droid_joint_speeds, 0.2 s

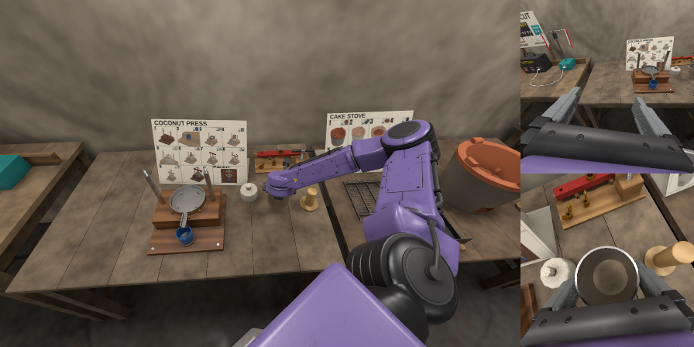R joints 107 70 36 113 21 70 92, 478 -435 107, 38 -39 -84, -72 -69 0, 93. L joints 143 4 -72 137 -136 133 138, 346 428 397, 85 -42 -32, -51 -81 -29, 94. Torso joints 781. Base. Head -38 47. Camera 112 -49 776, 53 -42 -74, -62 -79 0

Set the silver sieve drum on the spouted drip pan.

[0.02, 0.02, 0.00, 0.02, 0.00, 0.02, -0.02, 0.43, 0.01, 0.01, -0.01, 0.00, -0.01, 0.00, -0.01, 0.00, 0.000, 0.000, 0.000, 0.00, 0.00, 0.00]
